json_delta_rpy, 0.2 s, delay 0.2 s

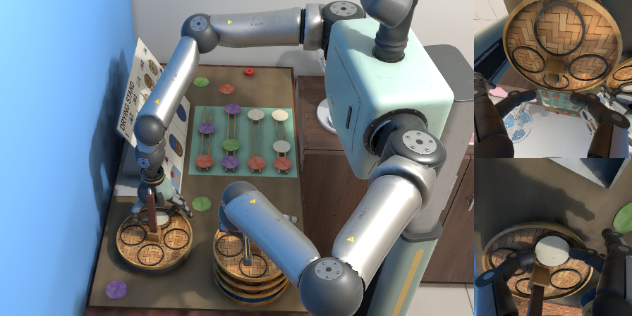R 568 -76 53, -2 6 -100, -96 -26 0, 47, tips 0 -34 129, 23 82 143, 0 31 131, -23 82 143. L 346 104 186, -26 -45 -86, 95 -26 -15, 49, tips 0 35 130, 23 -103 129, 0 -32 132, -23 -103 129. Camera 559 983 1332, -13 -69 -71, -99 16 2

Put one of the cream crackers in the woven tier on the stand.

{"right": {"position": {"x": 0.1, "y": 0.9, "z": 1.0}, "grip": 0.39, "thumb": {"thumb_x": 0.0, "thumb_y": -0.1, "thumb_z": 0.2}}, "left": {"grip": 0.40}}
